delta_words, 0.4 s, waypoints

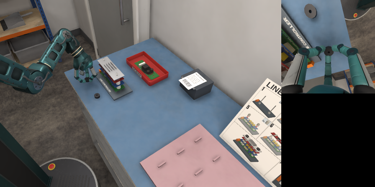R -284 747 785, 0 100 0, -94 -1 35, 21, tips 0 -17 152, 18 10 152, -17 10 151. Base. Camera 790, -1 74 67, 100 1 0

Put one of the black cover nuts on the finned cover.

R right 31 up 80 away 22 ccw 21 close 14t500508496i487492493m512493494 B500500500
